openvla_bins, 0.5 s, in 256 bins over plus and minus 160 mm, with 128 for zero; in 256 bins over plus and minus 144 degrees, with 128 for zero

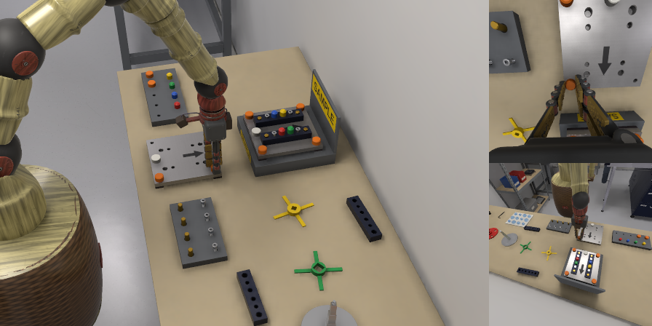R -80 2 1805, 0 72 70, -23 -68 70, 22. Base. Camera 1298, 0 -72 -69

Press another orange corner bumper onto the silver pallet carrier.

127 128 127 128 128 128 71 128 128 128
